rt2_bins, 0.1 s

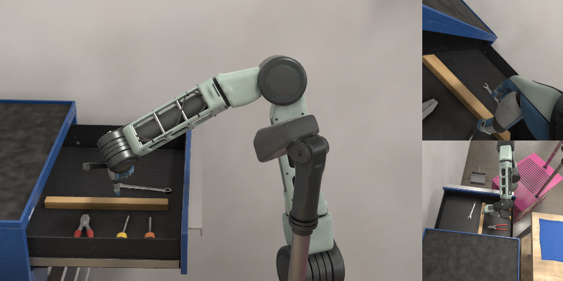R 763 126 97, 10 -9 -99, 77 -62 13, 33, tips 12 8 104, 13 70 105, 5 37 62, -8 34 56, -18 33 50. Camera -409 1000 985, 61 -64 -46, -71 -70 3

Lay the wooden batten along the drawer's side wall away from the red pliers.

0 138 128 120 127 127 121 152 128 128 128 128 128 128 128 128 128 128 128 128 128 128 128
